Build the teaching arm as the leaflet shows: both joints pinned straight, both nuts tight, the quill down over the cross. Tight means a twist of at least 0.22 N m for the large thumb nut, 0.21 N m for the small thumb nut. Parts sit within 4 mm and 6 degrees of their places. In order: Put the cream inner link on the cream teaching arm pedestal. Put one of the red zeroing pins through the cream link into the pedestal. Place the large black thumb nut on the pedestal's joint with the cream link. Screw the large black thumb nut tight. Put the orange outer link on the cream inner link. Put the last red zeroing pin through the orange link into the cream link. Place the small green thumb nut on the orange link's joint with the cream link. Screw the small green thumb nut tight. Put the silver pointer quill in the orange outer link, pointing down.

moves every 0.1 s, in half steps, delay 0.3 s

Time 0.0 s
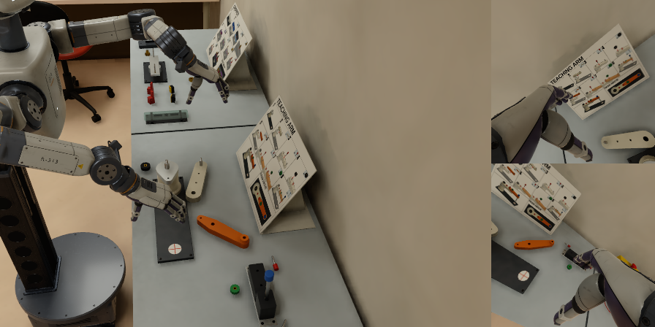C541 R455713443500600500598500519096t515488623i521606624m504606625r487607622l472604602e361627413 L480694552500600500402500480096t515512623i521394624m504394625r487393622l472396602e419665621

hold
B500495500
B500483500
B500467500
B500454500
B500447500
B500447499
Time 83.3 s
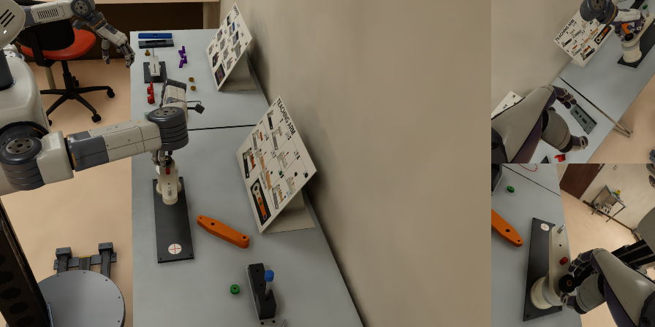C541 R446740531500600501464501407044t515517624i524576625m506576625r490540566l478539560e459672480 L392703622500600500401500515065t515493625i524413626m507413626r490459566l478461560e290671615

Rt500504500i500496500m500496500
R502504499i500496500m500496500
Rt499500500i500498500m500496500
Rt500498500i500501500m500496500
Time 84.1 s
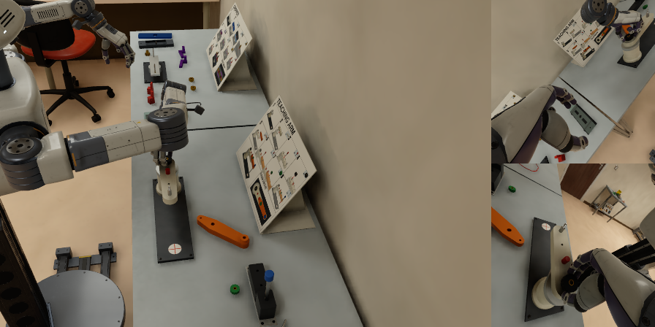C541 R446742531501600500464501407033t515521624i524570625m506568625r490540566l478539560e459673480 L392703622500600500401500515065t515493625i524413626m507413626r490459566l478461560e290671615

R502500501500606500500m500497498r500500497l501500497e524514445
R502500499501612502500t502509499i499495499m500495498r500500497l500500497
R502500499502612501500t502510498i499494498m500494498r500500497e528504411
R502500499502614499500t503512497i499493498m500493498r500500497l500500498
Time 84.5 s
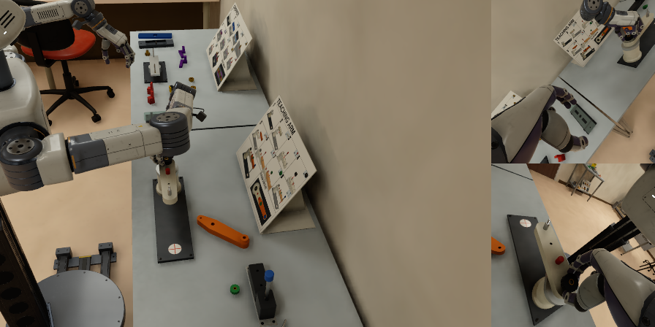C541 R446742531501600500437501422030t514524624i524569625m506568625r490540564l479540558e460674477 L392703622500600500401500515065t515493625i524413626m507413626r490459566l478461560e290671615

R502500499500612500500t503514497i499492498r500500497l501501498e520494403
R502500499501612502500t503515496i499491498m499492497l501501498 Le500500500
R501500498502614501500r500501497l500501498e509474402
R501500498502610499500l500500498
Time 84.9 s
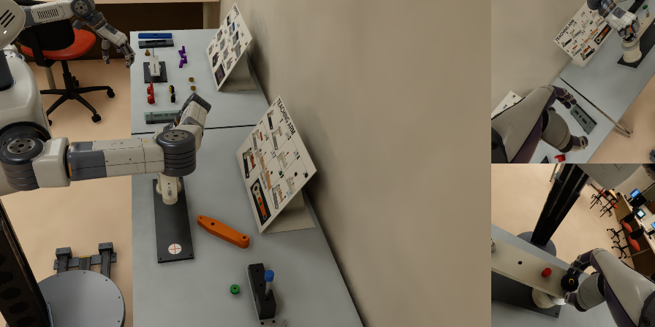C541 R446742532502600499400502505029t514525624i524569625m507568625r490540560l479540555e466675460 L392703622500600500401500515065t515493625i524413626m507413626r490459566l478461560e290671615

R500500500502594499500m500493498l500501498e497440447
R500500500502574499500e493426477
R500500500502564499500r499502499l500501499
R500500500502556499500e482400524
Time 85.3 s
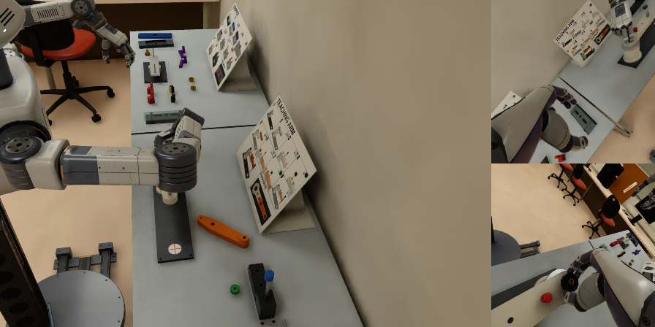C541 R446742532500600498435502576028t515525624i524568625m506567624r490541557l479541552e468670441 L392703622500600500401500515065t515493625i524413626m507413626r490459566l478461560e289670615

R500500500500544500500
R500500500500536500500e474418547
R498500499500532500500
R498500499499530502500e502504493
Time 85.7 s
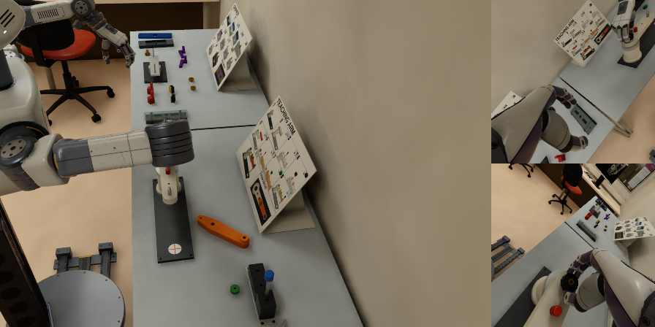C541 R446742532500600499471501596028t515524624i524568625m506567625r490542556l478542551e466652440 L392703622500600500401500515065t515493625i524413626m507413626r490459566l478461560e290671615

R498500499499530502500
R499500498500532500500t505516496i498492498
R499500498500536500500
R498502499500558500500e514560483
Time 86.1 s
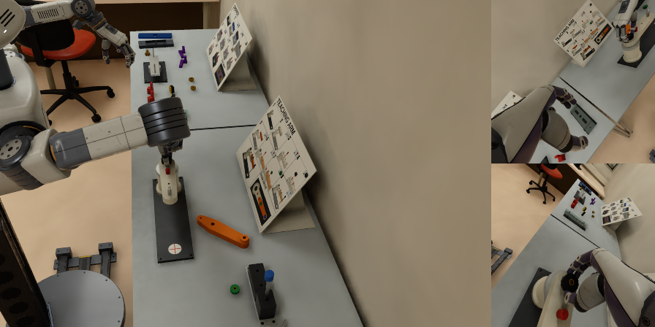C541 R446742532499600499497501600028t514524624i524568625m506567625r490542556l478542551e463642446 L392703622500600500401500515065t515493625i524413626m507413626r490459566l478461560e290671615

R498500501499586498500
R500500500500602500500e508554543
R500500500500610500500
R500500500500614500500e496536593
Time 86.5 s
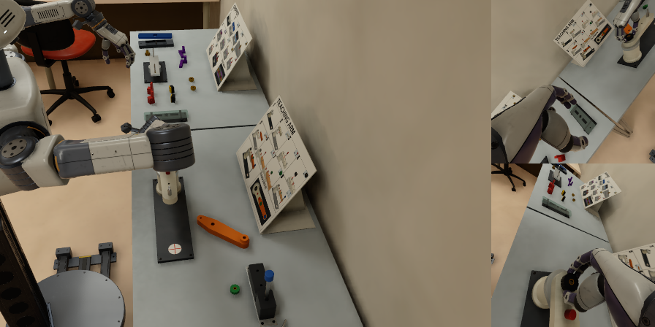C541 R446742532499600499533501594028t515525624i523568625m506567625r490542556l478542551e466654440 L392703622500600500401500515065t515493625i524413626m507413626r490459566l478461560e290671615

R500500500498612499500
R500500500498580499500
R500500500498536499500
hold
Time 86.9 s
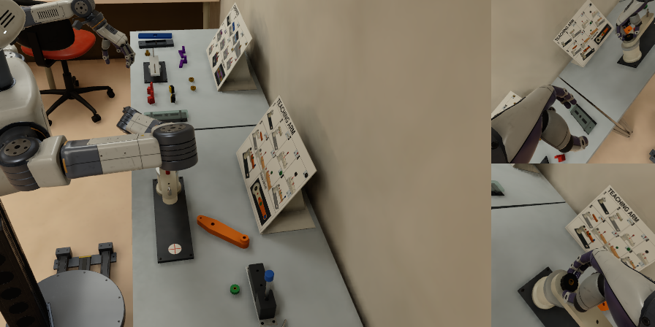C541 R447742532499600501586501550028t515524624i523568625m506566625r490542556l478542551e467664452 L392703622500600500401500515065t515493625i524413626m507413626r490459566l478461560e290671615

hold
Rt503515497i499493498m500495498
R502496501t501507499i500497499m500498499e499494502
R502492501t500499500i500501500m500501500e500490500
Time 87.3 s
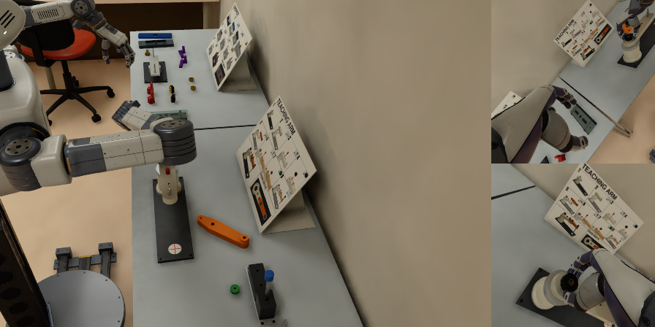C541 R447742532500600501599500517028t515524624i523568625m506566625r490542556l478542551e466668461 L392703622500600500401500515065t515493625i524413626m507413626r490459566l478461560e290671615

R501488502500494500500t500498500i500503500m500503500e501488496
R501490502500458500500t500496500i500505500m500505500e507480460
R502496499500418500500t500495500i500506500m500508500r500498502l500499501e510476426
R501500498501398502500t500495500r500498506l501498505
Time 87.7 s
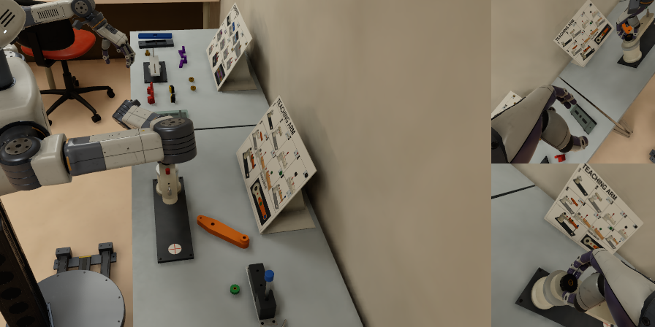C541 R447742532499600500598501517032t515522624i524569625m506567625r490542556l478542551e465667462 L392703622500600500401500515065t515493625i524413626m507413626r490459566l478461560e290671615

R499500498501394502500t500498500l500499504e504474407
R498502499500394500500i500501500l500499502
R498500501500398500500t500501500r500500502l501498503e492456450
R499500502502424501500r500500502
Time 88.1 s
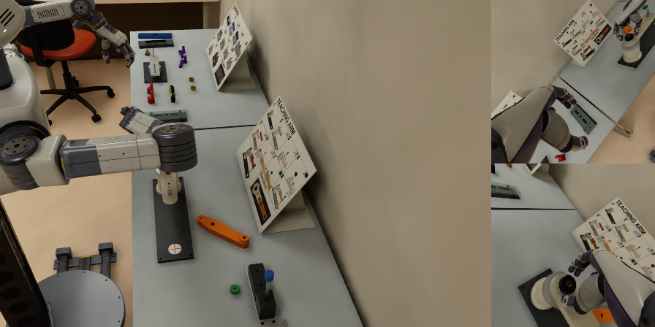C541 R447741533499600499578501562043t515517624i523575625m506575625r490541559l478540553e467662449 L392703622500600500401500515065t515493625i524413626m507413626r490459566l478461560e289670615

R501498502502452501500r500500502
R500500500501464502500r500500502l500500501
R500500500501468502500r500500502l500501501e485444527
R500500500501470502500r500500502
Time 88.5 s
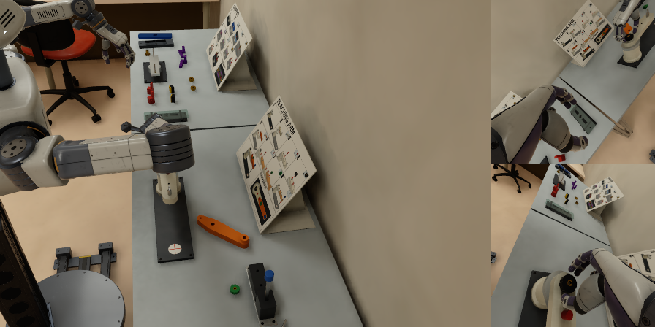C541 R446741533500600499516501599044t515517624i524576625m506576625r490540563l479538558e466654439 L392703622500600500401500515065t515493625i524413626m507413626r490459566l478461560e290671615

R500500500500470500500l500501501e488464524
R501500502499468498500e507520490
R502500501500462500500
R501500498501456502500
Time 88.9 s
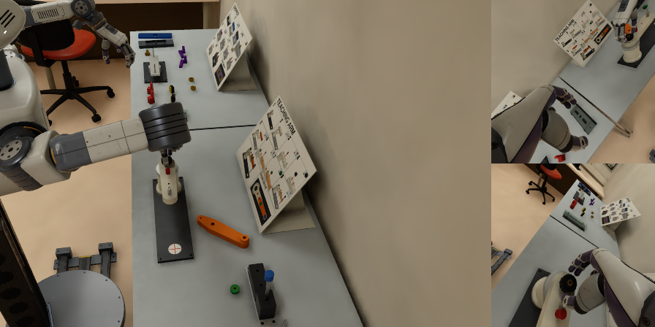C541 R446741532500600499492501600044t515517624i524576625m506576625r490540566l479539559e463643444 L392703622500600500401500515065t515493625i524413626m507413626r490459566l478461560e290671615

R499500496501454502500
R498500499500454500500
R498500501500442500500
R501500502500420500500e506558534
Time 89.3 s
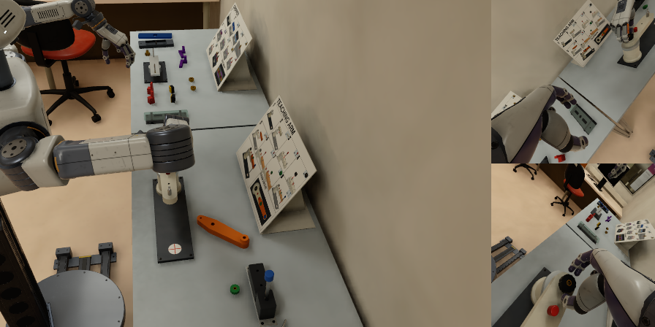C541 R446741533500600499468501595044t515517624i524576625m506576625r490540566l478539559e466654439 L392703622500600500401500515065t515493625i524413626m507413626r490459566l478461560e290671615

R500502500500404500500
R498500501500396500500e500536579
R496500501500394500500
R497500503499394498500e487510598
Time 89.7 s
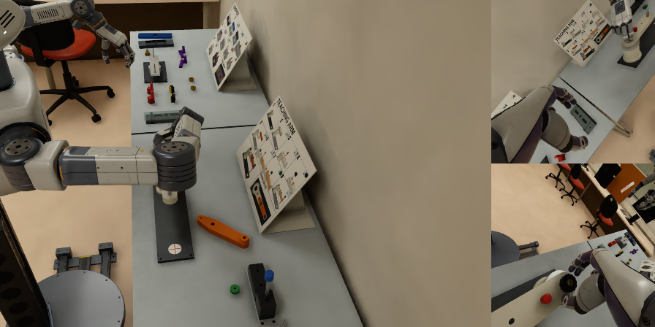C541 R446741532500600499430501571044t515517624i524576625m506576625r490540566l478539559e468668440 L392703622500600500401500515065t515493625i524413626m507413626r490459566l478461560e290671615

R498502501499394498500
R502500499499394498500e477496592
R502502499499394498500
R502502499499394496500e473484572
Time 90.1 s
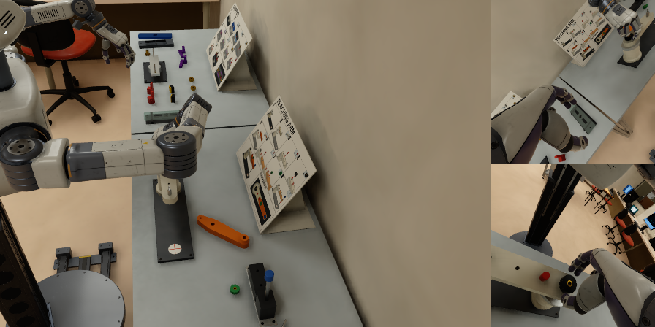C541 R446740532500600500400500491044t515517624i524576625m506576625r490540566l478539559e467674457 L392703622500600500401500515065t515493625i524413626m507413626r490459566l478461560e290671615

R500502500499394496500
R500498500499394496500e477476550
R500500500499416496500
R502500501499460496500
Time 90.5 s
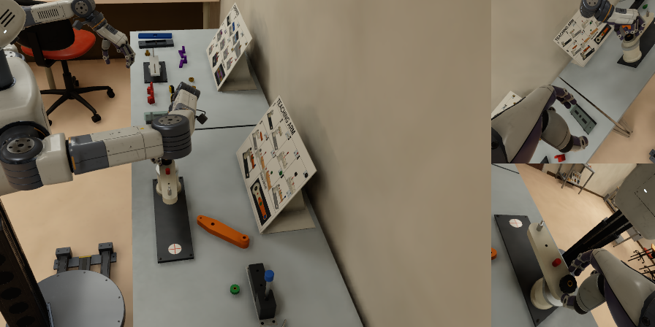C541 R446741531499600501436501423044t515517624i524576625m506576625r490540566l478539559e461674474 L392703622500600500401500515065t515493625i524413626m507413626r490459566l478461560e290671615

hold
R502500499
hold
R500504500t500505500i500496500m500496500
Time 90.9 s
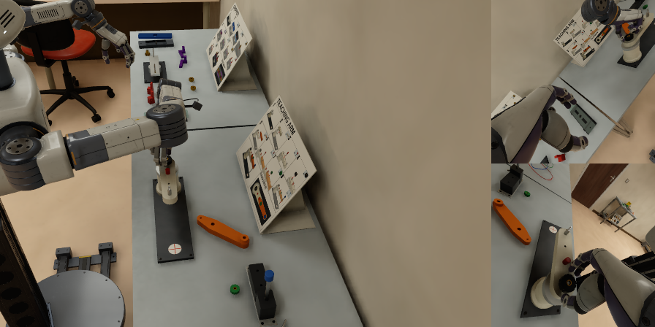C541 R446741531500600501478501402044t515517624i524576625m506576625r490540566l478539559e458670481 L392703622500600500401500515065t515493625i524413626m507413626r490459566l478461560e290671615

R500510500
R502512499i500496500m500496500
R502508499500498500500t500504500i500496500m500496500
R500502500i500496500m500496500
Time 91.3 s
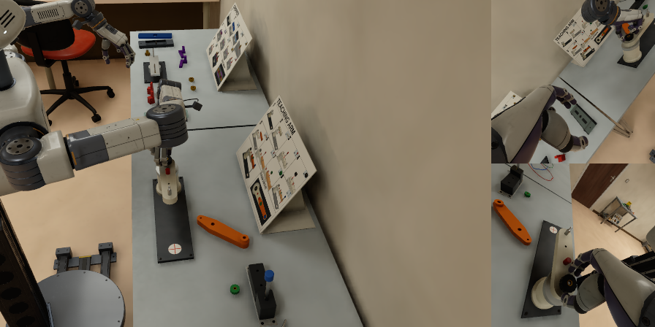C541 R446741531501600501478501402042t515518624i524575625m506575625r490540566l478539559e458670481 L392703622500600500401500515065t515493625i524413626m507413626r490459566l478461560e290671615

R498500501500500500500t500499500i500496500m500496500
Ri500501500m500496500
Rt500501500i500501500m500501500
R500500500500524500500t501510498i500496499m500498499r500500499l500500499
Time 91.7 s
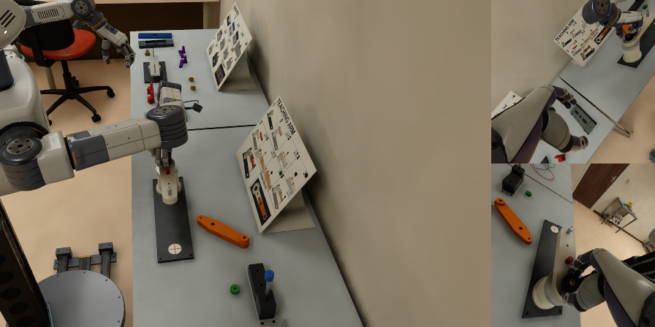C541 R447742531501600501478501402032t515522624i524569625m506569625r490540566l478539559e458671482 L392703622500600500401500515065t515493625i524413626m507413626r490459566l478461560e290671615

R501500502500564500500t501516497i499492499m500494498r500500497l501500497e510508483
R502500501500592500500t501510498i499495499m500497499
R502500499500602500500t502511498i499494499m500496499r500500497l501501497
R502500499501604502500t503512497i499493498m500494498r500500497e525512436
R502500499500604500500t503515497i499492498l500500498
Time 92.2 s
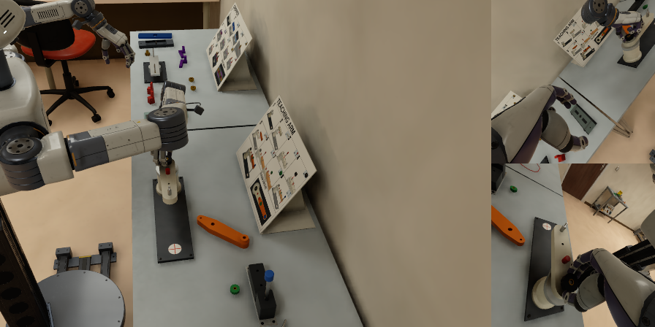C541 R446742531501600500466501406030t514524624i524569625m506568625r490540565l478539559e459673480 L392703622500600500401500515065t515493625i524413626m507413626r490459566l478461560e290671615

R502500499502606499500t504517496i499491498m500493498r500500497l500500498e526502411
R501500498502606499500t504519495i499490497m500492497l500500498
R501500498502604499500t504520494i498489497m499491497r500501497l500501498e517492401
R501500498502602501500l500501498
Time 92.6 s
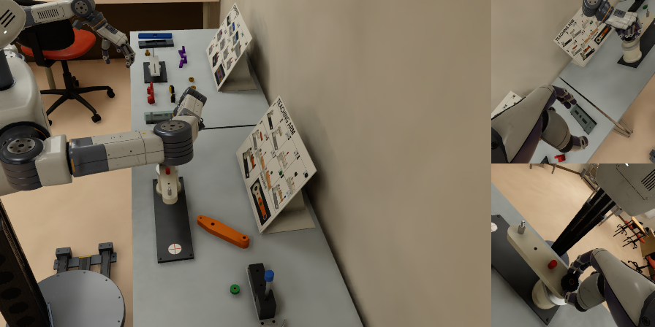C541 R446743532501600499407501464029t514525624i524569625m506568625r490540561l479540555e464675468 L392703622500600500401500515065t515493625i524413626m507413626r490459566l478461560e290671615

R501500498502604501500r500501498e506474413 Le502498499
R499500498500604500500
R500500500500592500500e497442453
R500500500502570499500r500501499l500501499
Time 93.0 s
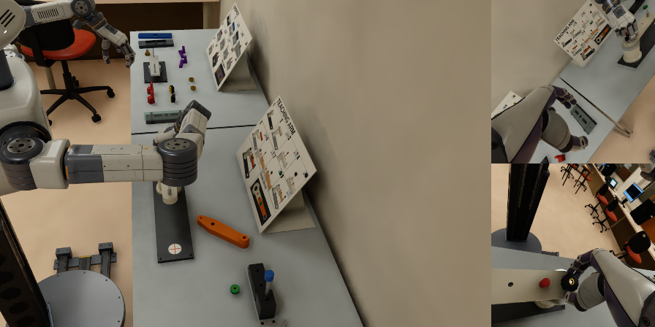C541 R446743532501600499408501540028t514525624i524569625m506567625r490541558l478541552e468674448 L392703622500600500401500515065t515493625i524413626m507413626r490459566l478461560e290671615

R498500501502556499500e491426498
R500500500502550499500t502513497i499492498m501495498r500501499
R500500500499546498500r499501499
R499500498500540500500e480422537
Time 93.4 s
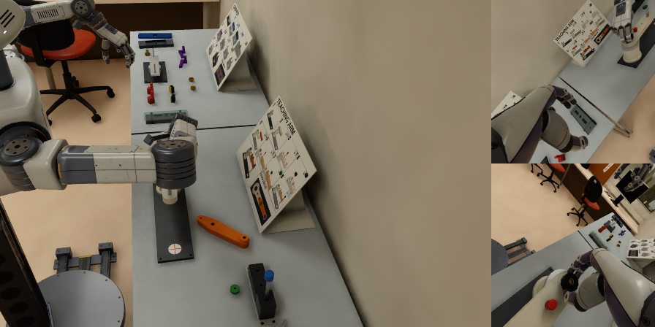C541 R446743532500600499452501588028t515525624i523569625m505567625r490541557l478541551e468663438 L392703622500600500401500515065t515493625i524413626m507413626r490459566l478461560e290671615

R498500499498534501500e491472513
R498500499499532502500
R500500500500534500500t504516496i499492498m499494498e517558464
R500500500500534500500t505518496i499491498m499492498e518574461
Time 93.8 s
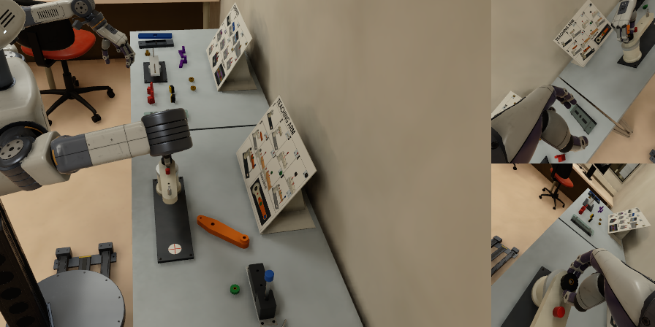C541 R446743532500600499481501598028t515525624i524569625m506567625r490542556l478542551e464645444 L392703622500600500401500515065t515493625i524413626m507413626r490459566l478461560e290671615

R499502498500540500500t505520494i499490497m500492497e515578466
R498502499500564500500
R500502500500588500500t504519495
R500500500500602500500i498489498
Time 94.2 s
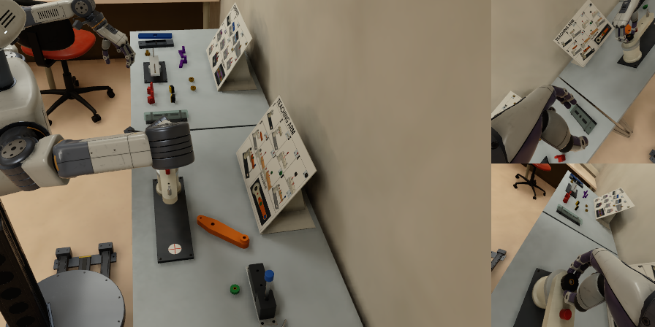C541 R446743532499600499506501600028t514525624i524568625m506567624r489543556l478542551e466654438 L393703622500600500401500515065t515493625i524413626m507413626r490459566l478461560e290671615

R500500500499606498500e501538581
R501500502499604498500
R500500500498598499500e491518596
R500500500498564501500t508521494
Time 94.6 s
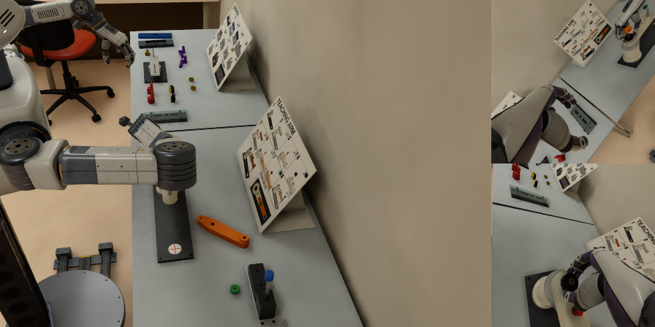C541 R447743532499600500554501584028t514525624i524568625m507567624r489543556l478542551e468668441 L392703622500600500401500515065t515493625i524413626m507413626r490459566l478461560e289670615

R500500500498526499500t511520494i498491497m499491497e498498528
R501500498
Rt514520495m499490497
hold
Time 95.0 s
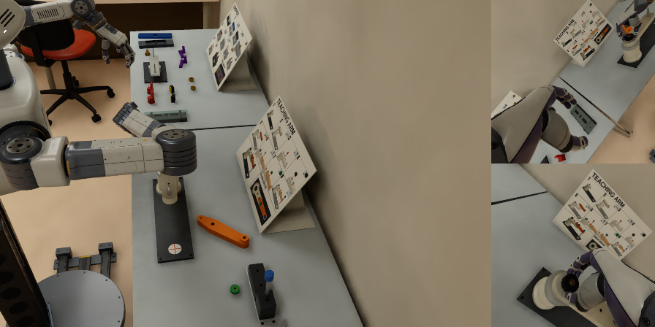C541 R447743532499600501596500529028t509525624i524567625m507568625r489543556l478542551e467672457 L392703622500600500401500515065t515493625i524413626m507413626r490459566l478461560e290671615

hold
R500500500501538502500t513520494
R500500500500566500500e488524551
R501500502500550500500t514521494i498490497m499493497
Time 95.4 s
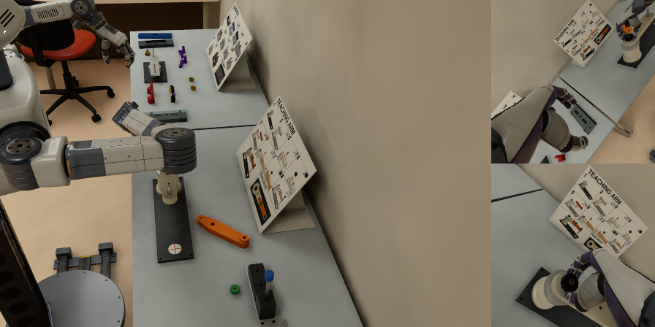C541 R447743532500600500597500524027t511525624i524567625m506567624r489543556l478542551e466672458 L392703622500600500401500515065t515493625i524413626m507413626r490459566l478461560e290671615

hold
R501498504500506500500
hold
Rt515520494i498489497m500496499
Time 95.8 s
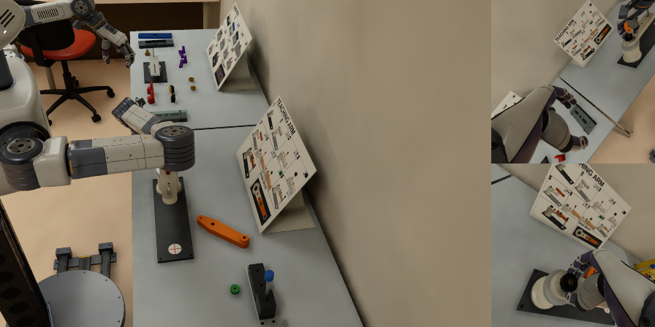C541 R447743531500600500600500495026t510525623i524568625m506565624r489543556l478542551e465675464 L392703622500600500401500515065t515493625i524413626m507413626r490459566l478461560e290671615

Rt511515496i498491498m500497499
Rt504505499i499497499m500499499
Rt500499500i500501500m500501500
R502500506t501497500i500503500m500503500
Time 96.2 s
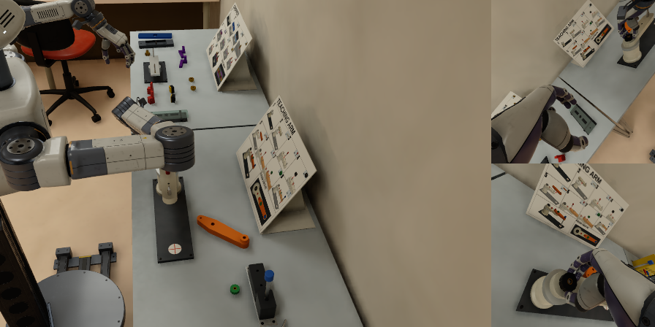C541 R447743531500600500600500493026t511526624i524568625m505564624r489543556l478542551e465675465 L392703622500600500401500515065t515493625i524413626m507413626r490459566l478461560e290671615

Rt502495500i500505500m500505500
Rt505494500i500506500m501509501r500500503l500498504
Rt505495500r500499503l500499503
Rt503498501m501505501r500498507l501498505
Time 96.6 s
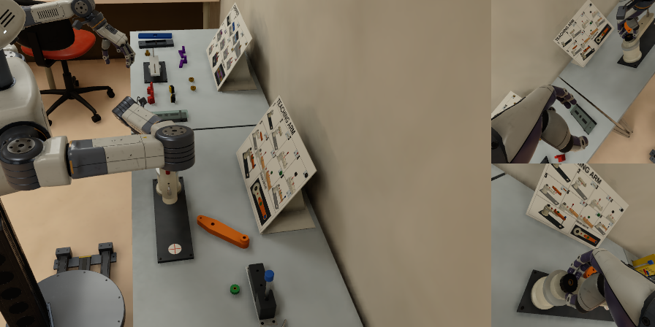C541 R447742532500600501600500493032t509522624i524570625m505567624r489543556l478542551e465675465 L392703622500600500401500515065t515493625i524413626m507413626r490459566l478461560e290671615

Rr500499503l501500503
Rr500500502l500500503
R498496501r500500502l500500502
R498482501
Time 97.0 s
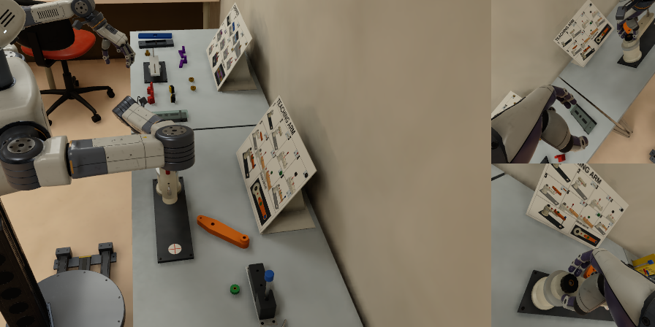C541 R447742532500600501600500492044t514517624i524576625m506575625r490541561l478540555e465675465 L392703622500600500401500515065t515493625i524413626m507413626r490459566l478461560e290671615

R499464502r500500502l501500501e499460504 Le502500499
R498446501r500500502l501500501e499436502
R498438501e498444499
R498456501e499468496
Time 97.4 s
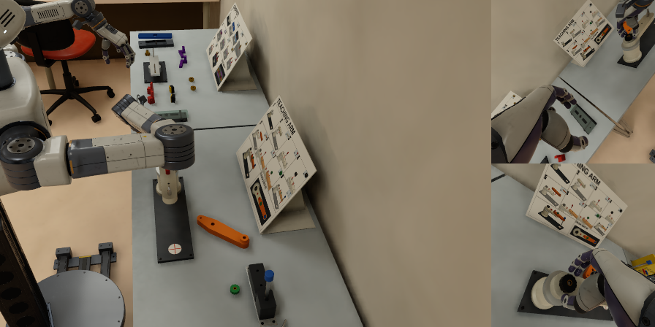C541 R447740532499600500600501492043t515517625i524576625m506576625r490541564l478540558e465675465 L392703622500600500401500515065t515493625i524413626m507413626r490459566l478461560e290671615

Rr500499501l500499501
hold
hold
R500500500 B500500499
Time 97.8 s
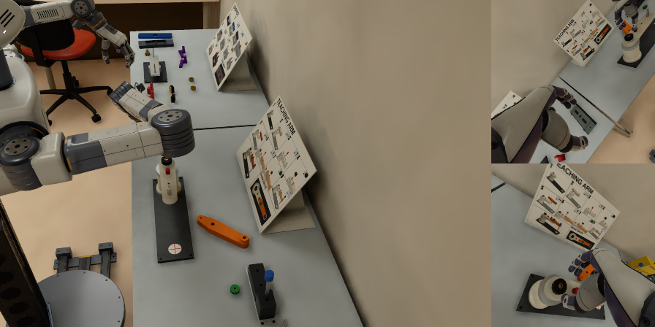C541 R446730532500600501600500492043t515517625i524576625m506576625r490541565l479540559e464664465 L392703622500600500401500515065t515493625i524413626m507413626r490459566l478461560e290671615

B500500490
B500500473
B499499456
B499499445
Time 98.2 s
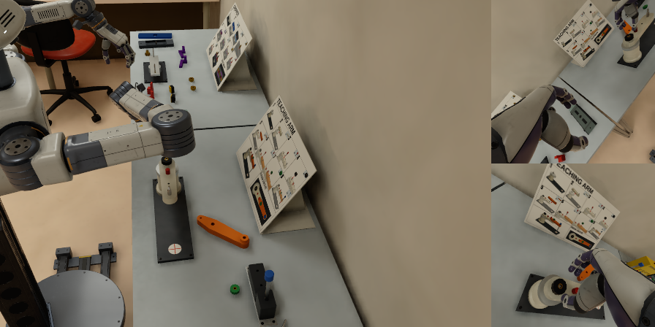C541 R447730532500600500600501492043t515517625i524576625m506576625r490540566l478539559e464664465 L393703622500600500401500515065t515493625i524413626m507413626r490459566l478461560e290671615

B500499440
B500499444
B500499454
B500500470
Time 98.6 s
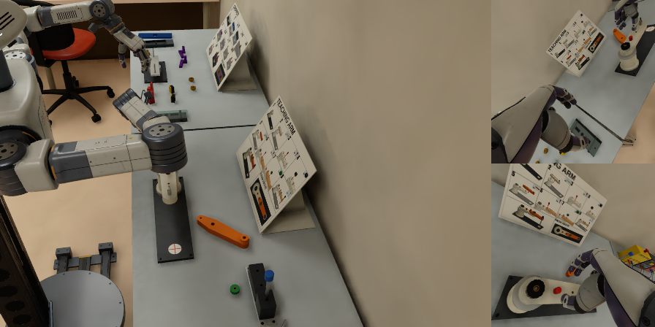C541 R452730516500600501598500478043t515517625i524576625m506576625r490540566l478539560e461664450 L412703613500600500404500529065t515493625i524413626m507413626r490459566l478461560e305671620

hold
hold
hold
hold
